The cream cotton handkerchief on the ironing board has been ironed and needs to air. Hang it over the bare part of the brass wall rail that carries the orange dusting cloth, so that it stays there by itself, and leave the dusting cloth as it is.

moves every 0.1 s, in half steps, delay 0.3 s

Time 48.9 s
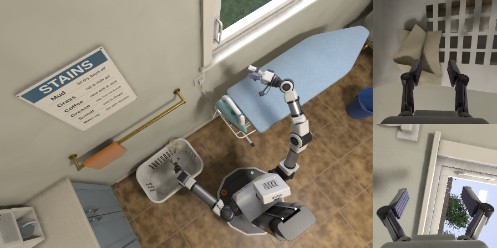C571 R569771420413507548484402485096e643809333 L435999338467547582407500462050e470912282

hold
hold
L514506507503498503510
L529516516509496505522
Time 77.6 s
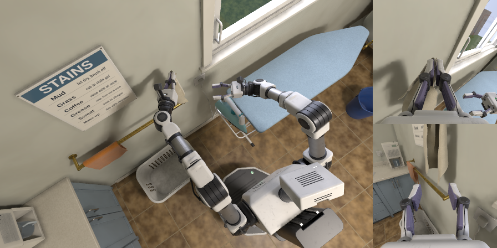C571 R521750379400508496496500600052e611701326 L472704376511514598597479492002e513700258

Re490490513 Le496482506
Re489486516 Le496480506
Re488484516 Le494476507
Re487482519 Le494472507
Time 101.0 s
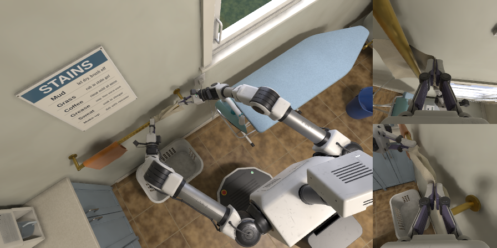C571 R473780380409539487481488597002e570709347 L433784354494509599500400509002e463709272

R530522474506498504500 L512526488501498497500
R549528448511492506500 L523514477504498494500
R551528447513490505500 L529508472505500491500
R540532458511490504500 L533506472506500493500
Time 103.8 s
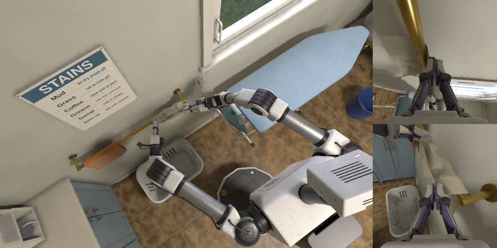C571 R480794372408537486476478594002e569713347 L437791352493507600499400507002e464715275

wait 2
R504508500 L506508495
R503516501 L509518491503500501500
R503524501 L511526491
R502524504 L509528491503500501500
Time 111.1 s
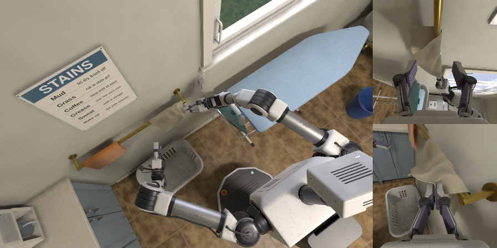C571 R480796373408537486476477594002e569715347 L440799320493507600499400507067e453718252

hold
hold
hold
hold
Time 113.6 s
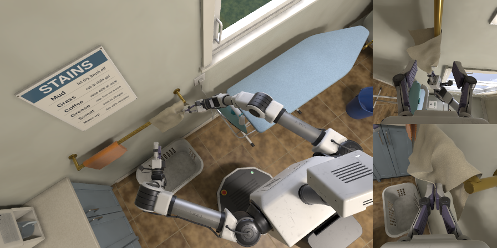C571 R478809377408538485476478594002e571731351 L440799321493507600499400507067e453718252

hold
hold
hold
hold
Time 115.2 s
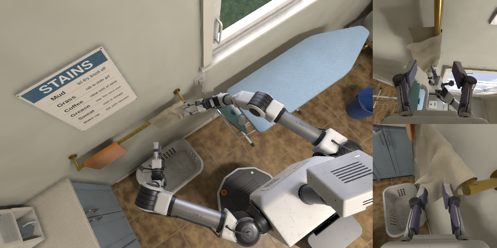C571 R479807377409538485476478594029e571727351 L440799321493507600499400507067e453718252

R543466489500498500509
R540460482
R536454477500498500509
R535450471
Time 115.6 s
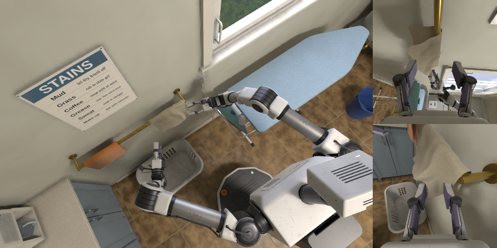C571 R488803377408538486476478595033e572718352 L440799321493507600499400507067e453718252

R536446468498498501510
R539440465
R538438463500498500508
R537440464
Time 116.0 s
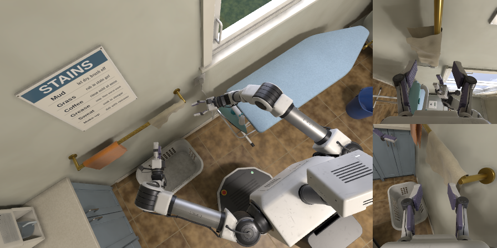C571 R494795373409538486476477594049e573707350 L440799321493507600499400507067e453718252

R532446468
R521466479
R511484491
hold
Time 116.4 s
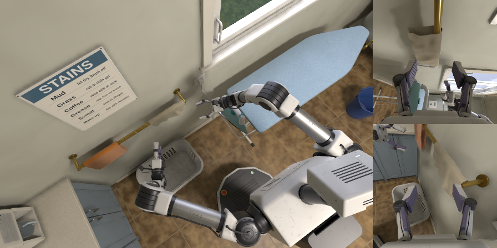C571 R502783367409538486476478594067e573693344 L440799321493507600499400507067e453718252

hold
hold
hold
hold
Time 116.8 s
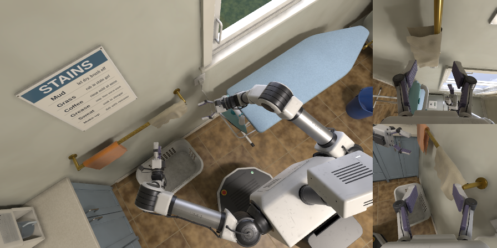C571 R504779364409538485475478594067e573689341 L440799320493507600499400507067e453718252

hold
hold
hold
hold
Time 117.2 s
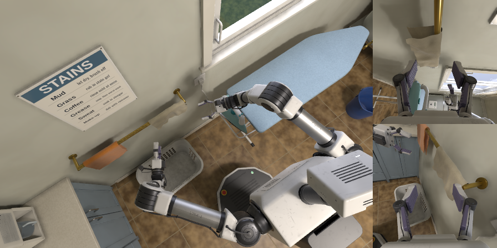C571 R504779364409538485475478594067e574689341 L440799320493507600499400507067e453718252

hold
hold
hold
hold
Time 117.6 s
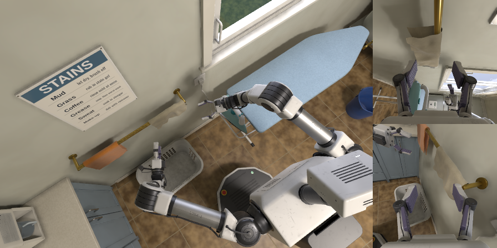C571 R504779364409538485475478594067e574689341 L440799321493507600499400507067e453718252

hold
hold
hold
hold
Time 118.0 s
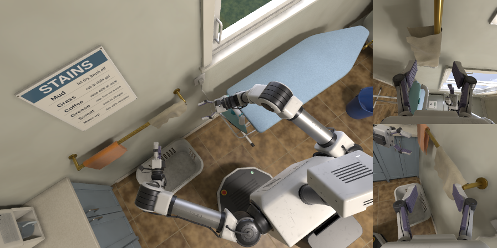C571 R504779364409538485475478594067e573689341 L440799321493507600499400507067e453718252

hold
hold
hold
hold
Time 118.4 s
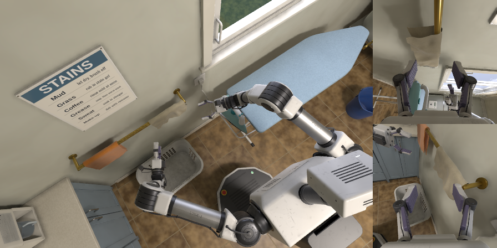C571 R504779364409538485475478594067e573689341 L440799321493507600499400507067e453718252

hold
hold
hold
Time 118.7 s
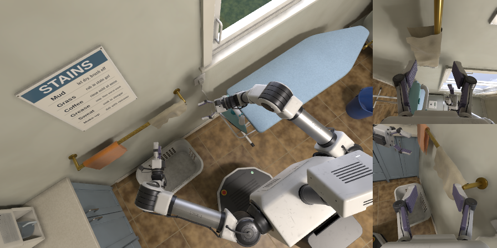C571 R504779364409538485475478594067e573689341 L440799321493507600499400507067e453718252

hold
hold
hold
hold
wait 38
done
